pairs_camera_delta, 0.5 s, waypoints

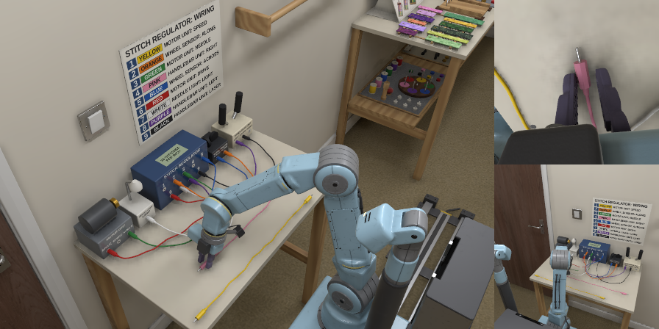R -111 277 1290, -20 86 47, -75 -44 49, 20. Base. Camera 1939, -1 -74 -67

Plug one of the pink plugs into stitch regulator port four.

position x=-1 y=+1 z=+0 rotation rx=+0.5 ry=+0.4 rz=-0.4 grip=-20 | base forward=+0 left=+0 turn_left=+0.0
